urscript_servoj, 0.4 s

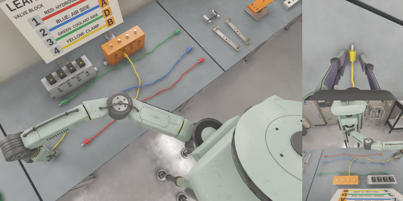R joints -26 100 -88 57 97 -97 -25, 604 539 18, 0 0 -100, 95 32 0, 38. Torso joints 581. Base. Camera 313 264 902, 22 -26 -94, -63 -78 7
servoj([-0.4565, 1.7480, -1.5344, 0.9877, 1.6998, -1.6945, -0.4412])
rq_move(173)
set_torso([0.581])
set_base([0.000, 0.000, 0.0000])

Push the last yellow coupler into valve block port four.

servoj([-0.4552, 1.7469, -1.5347, 0.9904, 1.6989, -1.6925, -0.4401])
rq_move(255)
